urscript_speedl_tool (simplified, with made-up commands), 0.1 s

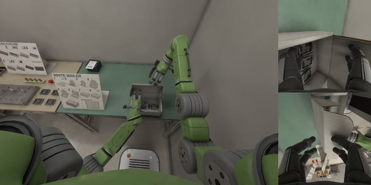R 89 513 448, -43 89 -13, -6 -17 -98, 41, tips 18 -31 146, 18 25 145, -18 31 147, -18 -31 146. L -13 697 408, 5 56 83, 1 -83 56, 126, tips 19 72 147, 18 -73 147, -18 -70 148, -18 71 147. Base. Head 4 56. Camera 1645, 0 83 56, 100 0 0

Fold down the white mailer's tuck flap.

right: speedl(in_tool([0.065, -0.010, 0.128, -0.46, -0.01, 0.22]), a=5)
right: rq_move(155)
right: set_thumb([0.000, 0.000, 0.000])
right: set_index([0.000, 0.000, 0.000])
right: set_middle([0.000, 0.000, 0.000])
right: set_ring([0.000, 0.000, 0.000])
left: speedl(in_tool([0.002, 0.000, -0.004, 0.00, 0.00, 0.00]), a=5)
left: rq_move(0)
left: set_thumb([0.000, 0.000, 0.000])
left: set_index([0.000, 0.000, 0.000])
left: set_middle([0.000, 0.000, 0.000])
left: set_ring([0.000, 0.000, 0.000])
set_base([0.000, 0.000, 0.00])
set_head([0.00, 0.00])
